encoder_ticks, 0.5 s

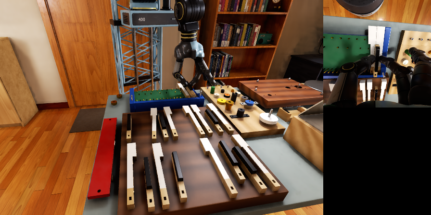R joints 9 41 9 129 -5 10 -73, 548 18 53, 2 9 -100, 24 97 9, 5, tips 0 -15 175, 30 94 176, 0 13 177, -30 103 173. Torso joints 581. Camera 1136 -387 337, -78 37 -51, 42 91 1
2146,2516,2149,3515,1997,2156,1213,5,0,-15,175,30,94,176,0,13,177,-30,103,173,581

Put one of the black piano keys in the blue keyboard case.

2142,2535,2144,3509,1994,2143,1214,0,0,-4,171,30,94,176,0,-2,170,-30,109,170,581
